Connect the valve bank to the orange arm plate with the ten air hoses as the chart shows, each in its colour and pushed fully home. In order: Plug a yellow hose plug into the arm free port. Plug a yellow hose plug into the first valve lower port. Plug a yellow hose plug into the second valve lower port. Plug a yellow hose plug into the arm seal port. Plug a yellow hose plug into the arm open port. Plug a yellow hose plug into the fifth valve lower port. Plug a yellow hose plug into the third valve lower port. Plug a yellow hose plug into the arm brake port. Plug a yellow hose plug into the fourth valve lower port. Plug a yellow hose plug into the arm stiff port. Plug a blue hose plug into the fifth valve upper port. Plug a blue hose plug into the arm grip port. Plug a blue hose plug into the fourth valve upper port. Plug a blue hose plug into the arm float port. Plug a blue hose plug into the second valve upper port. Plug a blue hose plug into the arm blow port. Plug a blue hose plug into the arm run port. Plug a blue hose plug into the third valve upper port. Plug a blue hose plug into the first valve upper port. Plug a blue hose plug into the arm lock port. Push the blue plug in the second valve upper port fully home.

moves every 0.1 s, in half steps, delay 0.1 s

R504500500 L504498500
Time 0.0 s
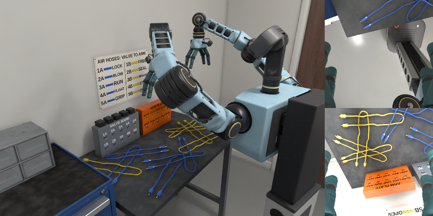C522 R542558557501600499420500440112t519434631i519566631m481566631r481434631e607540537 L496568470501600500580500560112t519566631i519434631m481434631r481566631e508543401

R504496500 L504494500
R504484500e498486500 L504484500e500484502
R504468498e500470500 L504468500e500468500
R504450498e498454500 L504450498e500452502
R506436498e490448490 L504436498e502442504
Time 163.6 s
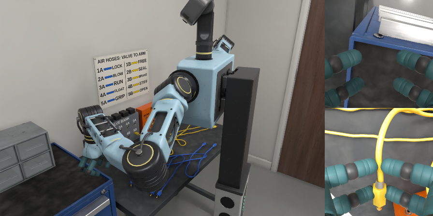C522 R538652608501600499412500452001t519492608i519509608m481513608r481489608e584539591 L438629420499600500455500411034t519525610i519475609m481475609r481525610e488580362

hold
hold
hold
hold
hold
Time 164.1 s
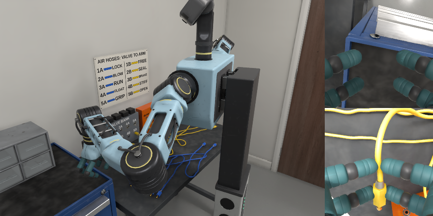C522 R538653607501600499412500452001t519492608i519509608m481513608r481489608e583539591 L438629419499600500455499411034t519525610i519475609m481475609r481525610e488580361

R492502506500492500500
R480506516500484500500
R456512537500468500500
R437520553498454500500
R425530565498446498500
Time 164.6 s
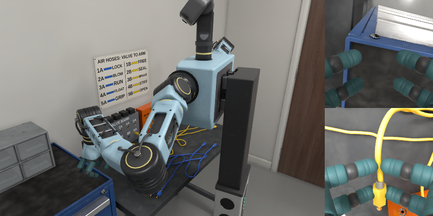C522 R532654612501600498420500440001t519492608i519509608m481513608r481489608e584548592 L438629419499600500455500411034t519525610i519475609m481475609r481525610e488580361

R425540567500448498500
R437554557500460498500
R451564543502474500500
R462568527502486500500
R472564516
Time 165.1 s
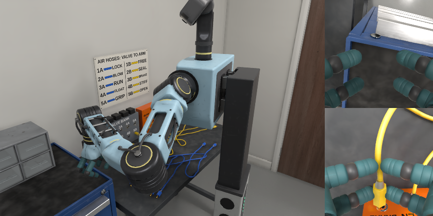C522 R520665623503600497438499422001t519492608i519509608m481513608r481489608e580579590 L438629419499600500455500411034t519525610i519475609m481475609r481525610e488580361

R482548510
R490532506t500511491
R496516504
hold
hold
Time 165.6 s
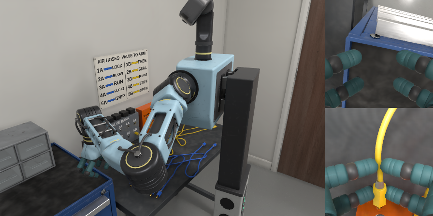C522 R518671624503600498439500421001t519492608i519509608m481513608r481489608e575585588 L438629419499600500455500411034t519525610i519475609m481475609r481525610e488580361

hold
R490498506
R480496512500498498500
R476496514
R480496512
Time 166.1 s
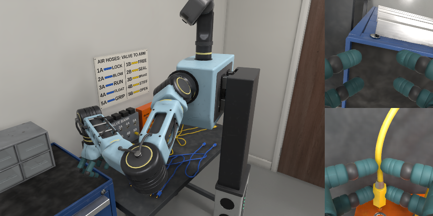C522 R515671626503600498439500421001t519492608i519509608m481513608r481489608e573587588 L438629419499600500455500411034t519525610i519475609m481475609r481525610e488580361

R484496510
R486496510
R486498512
R484498512
R482498514
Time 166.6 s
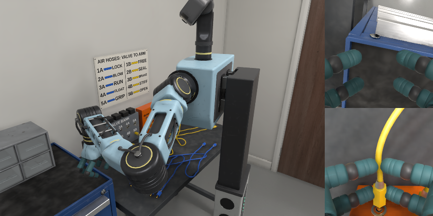C522 R512671628504600498440500420001t519492608i519509608m481513608r481489608e568589588 L438629419499600500455500411034t519525610i519475609m481475609r481525610e488580361

R480498516
R480498516
R480496516
R482496514
hold
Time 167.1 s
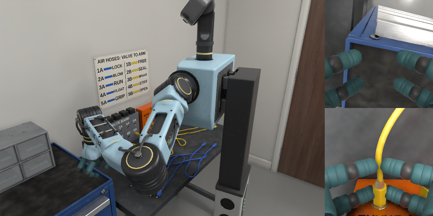C522 R510671630504600498439501420001t519492608i519509608m481513608r481489608e564591587 L439628419499600500455500411034t519525610i519475609m481475609r481525610e488580361

R496498506
R502496500
hold
hold
R500496500
